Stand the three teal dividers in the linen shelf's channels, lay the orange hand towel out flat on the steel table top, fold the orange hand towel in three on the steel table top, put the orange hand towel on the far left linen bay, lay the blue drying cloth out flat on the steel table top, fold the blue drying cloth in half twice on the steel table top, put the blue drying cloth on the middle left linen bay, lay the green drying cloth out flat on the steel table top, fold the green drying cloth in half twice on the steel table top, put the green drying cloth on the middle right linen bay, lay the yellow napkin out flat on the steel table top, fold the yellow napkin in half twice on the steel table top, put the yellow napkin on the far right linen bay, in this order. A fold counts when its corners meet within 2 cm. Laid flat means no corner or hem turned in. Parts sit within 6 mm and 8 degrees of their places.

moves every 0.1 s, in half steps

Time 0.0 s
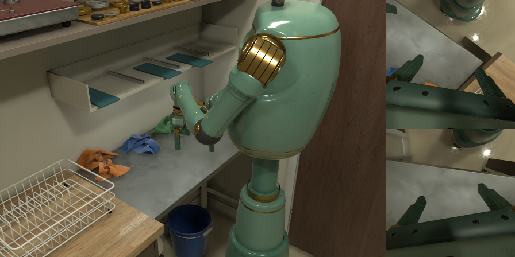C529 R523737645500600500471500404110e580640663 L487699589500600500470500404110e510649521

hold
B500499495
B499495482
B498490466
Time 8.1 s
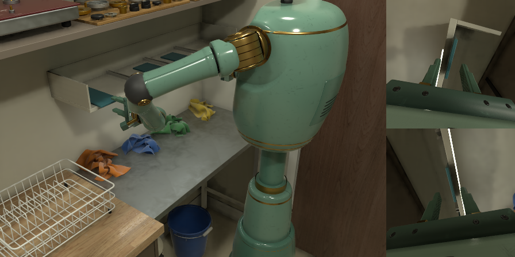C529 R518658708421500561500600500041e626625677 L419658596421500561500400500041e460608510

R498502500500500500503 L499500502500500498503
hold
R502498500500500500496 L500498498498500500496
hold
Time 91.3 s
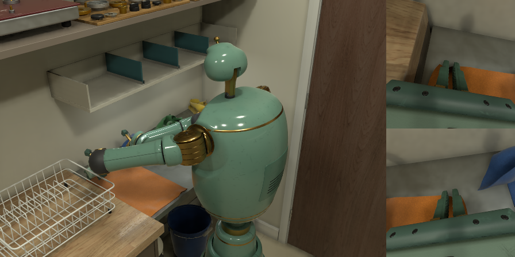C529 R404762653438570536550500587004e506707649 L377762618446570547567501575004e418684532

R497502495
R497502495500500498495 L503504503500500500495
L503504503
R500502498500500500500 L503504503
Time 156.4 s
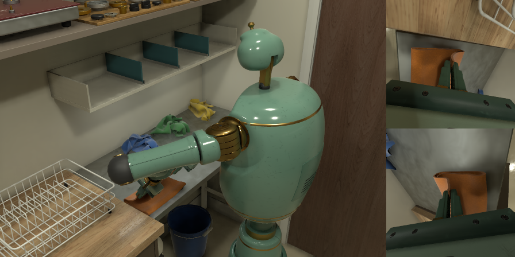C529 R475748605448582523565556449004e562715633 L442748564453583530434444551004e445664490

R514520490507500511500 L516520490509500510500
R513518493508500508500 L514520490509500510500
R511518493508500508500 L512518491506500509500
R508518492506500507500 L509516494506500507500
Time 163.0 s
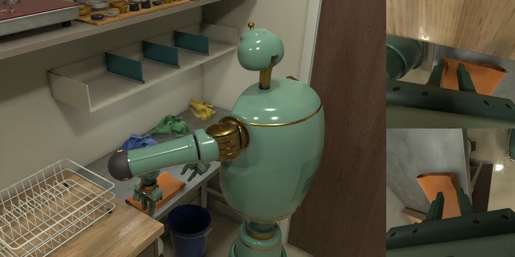C529 R489747595455588518570547446030e570722624 L451762556493600506421491561026e444664495

L503500497
L503500497500500500497
L503500497
L503500497498500500496
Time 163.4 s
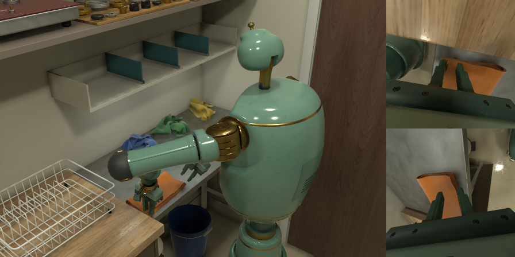C529 R489747595455588518570547446030e570722624 L452762555493600506421491561020e444664495

L503500497
L503500497500500500497
L503502497
L503502497
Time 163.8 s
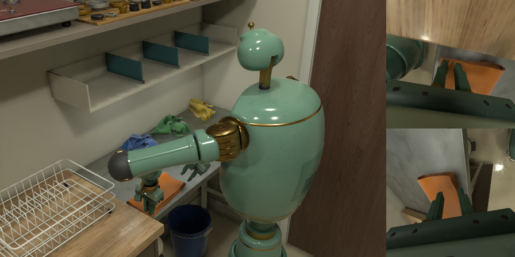C529 R489747595455588518570547446030e570722624 L452762555493600506421491561017e444664495

hold
hold
hold
L500498500500502500504
hold
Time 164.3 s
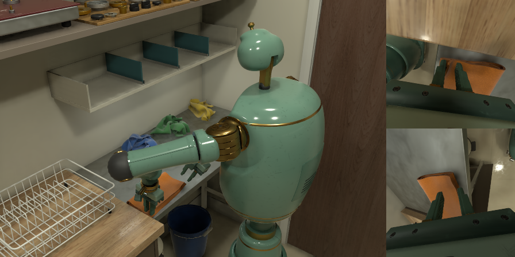C529 R489747595455588518570547446030e570722624 L452762555493600506422491562021e444664494

L500494500
L500490500
L500486502
L502482501500500500511
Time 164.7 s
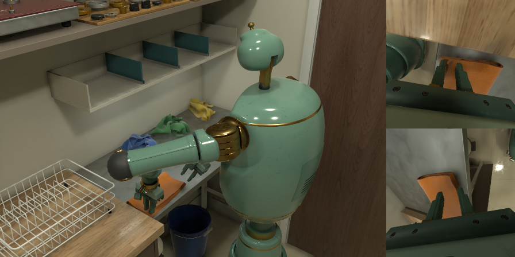C529 R489747595455588518570547446030e570722624 L452759555493600506422491562032e444663494

L504476501
L506470500500498500508
L509464502
L509464502
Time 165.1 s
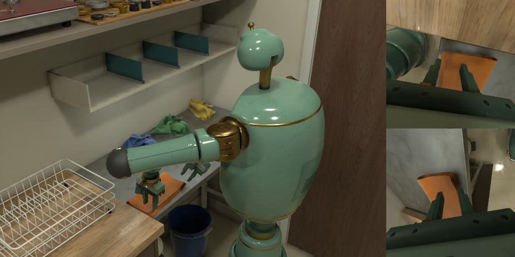C529 R489747595455588518570547446030e570722624 L454752555493600506421491561040e444660492

L506476500
hold
hold
hold
hold
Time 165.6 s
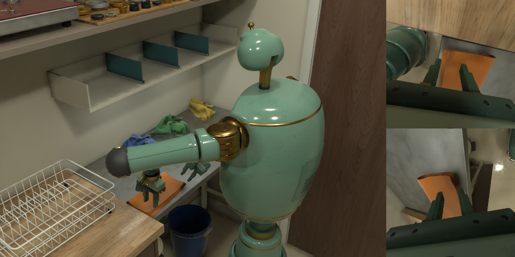C529 R489747595455588518570547446030e570722624 L454751555493600506421491561040e444658492

L498510499497500497484
L495522495494500493469
L497524495494500491500
L497522497494500493500e498502517
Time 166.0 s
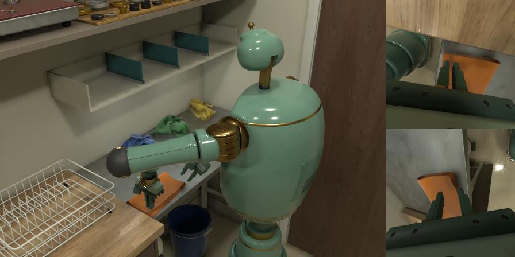C529 R489747595455588518570547446030e570722624 L453755554498600502421497561008e444660493

L499518496497500495500
L501516496497500497500
L505514497
L505514497500500500503
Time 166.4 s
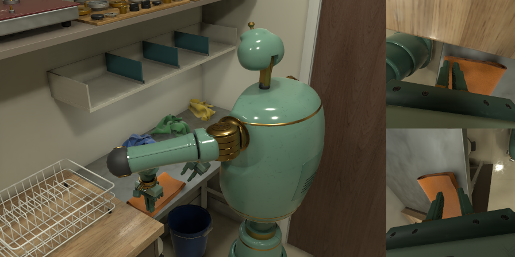C529 R489747595455588518570547446030e570721624 L454759554500600500421500561008e444661496

L503512497500500500503
L503510497
L504508499500502500496
L502506500
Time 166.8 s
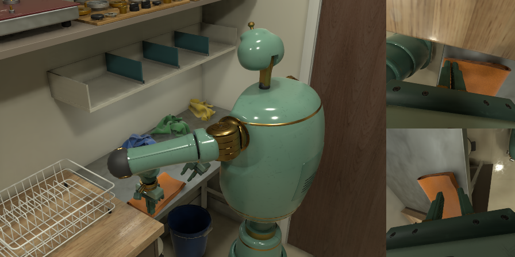C529 R489747595455588518570547446030e570721624 L454761553500600500422500562004e444663496

L500506500
L500506500
hold
hold
L500496500
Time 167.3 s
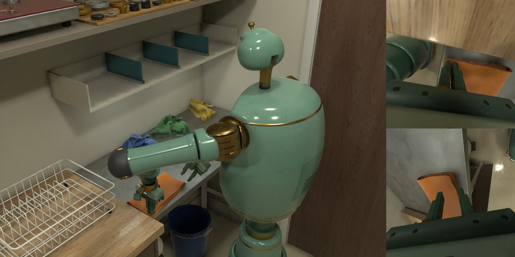C529 R489747595455588518570547446030e570721624 L454762553500600500422500562004e444663496

L500492500
L500488500
L500484500500498500513
L499480504
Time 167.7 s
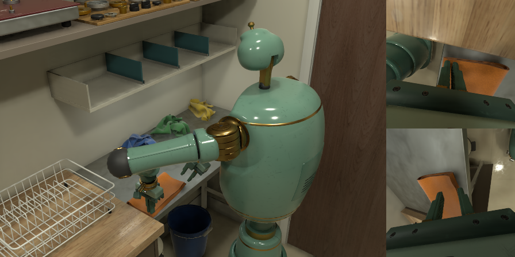C529 R489747595455588518570547446030e570721624 L454759553500600500421500562017e444662496

L496476509500500500512
L492472517
L488470524500500500511
L487466530
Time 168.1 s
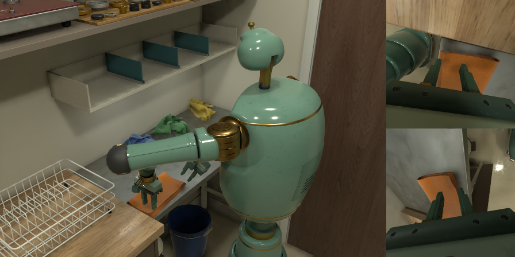C529 R489747595455588518570547446030e570721624 L452754557500600500421500561040e443659497

L488468532
L493480520
hold
hold
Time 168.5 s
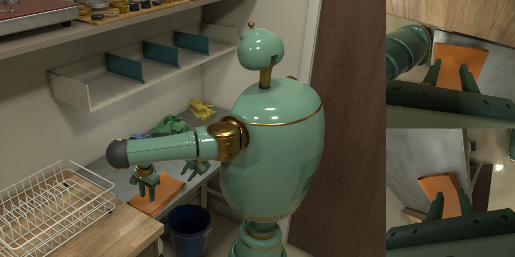C529 R489747595455588518570547446030e570721624 L451749561500600500421500561040e443657500

hold
hold
hold
L502500500
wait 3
R490502502497502497503 L499502504500500500503
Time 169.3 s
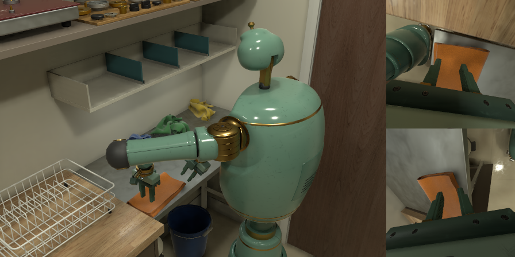C529 R489747595455588518570547446030e570721624 L451749561500600500421500561040e443657500

R477506506496502493496 L497506511500500502493
R462510512493500487500 L492510517
R454514516490500484496 L487512522502500501494
R449514519489502480500 L486512524
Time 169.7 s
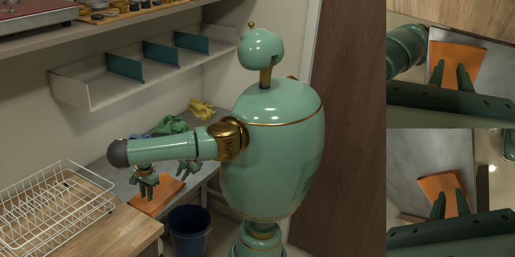C529 R483749597462591514573539444022e563718623 L449751564499600500421499561027e443658503

R445514520486502479496 L488512526503500503494
R451514519486500477500 L489514521
R459514517488500478497 L490514519503500503494
R470514512488502478500 L493514514
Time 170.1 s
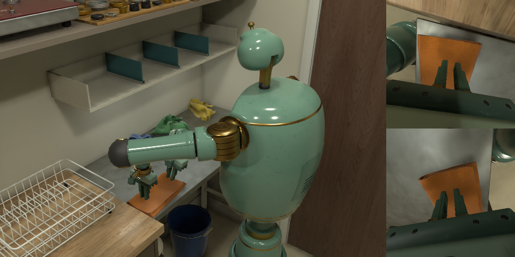C529 R470753601480598505578519440015e549711621 L446755569497600502421497561015e443661507

R479514507486502479500 L498514509501500504500
R488514503490500486500 L499514504
R497514503497500495500 L498514500
R500514502500500498500 L500512500
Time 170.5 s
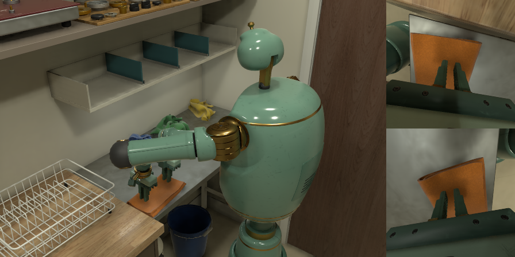C529 R467757602491600498579506439015e543706619 L445758571496600503421495561015e443663509

R499514502 L502510500
R498512500 L502512500
R498512500 L500512500
R499512502 L500510500
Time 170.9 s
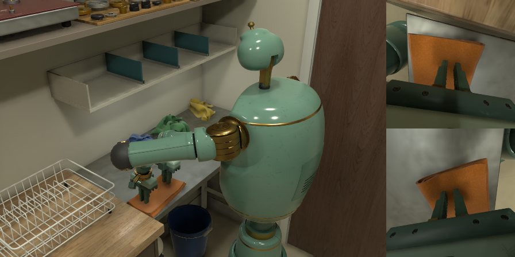C529 R467760602492600498579505439015e542706618 L446761571496600503421495561015e444665510

R500512502 L502508500502500500497
R500510500500500500497 L502508500502500500509
R500508500500500500496
L502506500
